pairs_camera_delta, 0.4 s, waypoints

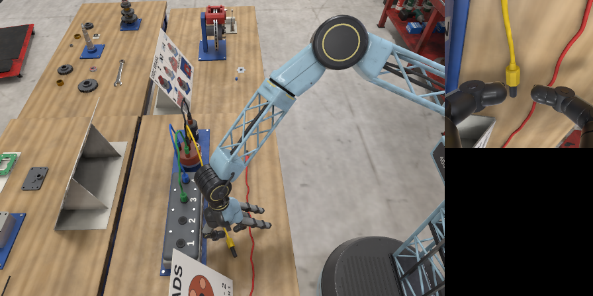R 24 283 1083, 18 68 71, 94 -33 7, 27, tips 0 -26 157, 30 125 157, 0 24 160, -30 125 157. Camera 1928, -3 -64 -77

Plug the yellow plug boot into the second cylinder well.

position x=+1 y=+36 z=+38 rotation rx=-2.6 ry=+3.2 rz=-3.2 grip=+5 thumb thumb_x=+0 thumb_y=-3 thumb_z=+0 middle middle_x=+0 middle_y=+3 middle_z=+0 ring ring_x=+0 ring_y=+0 ring_z=+0
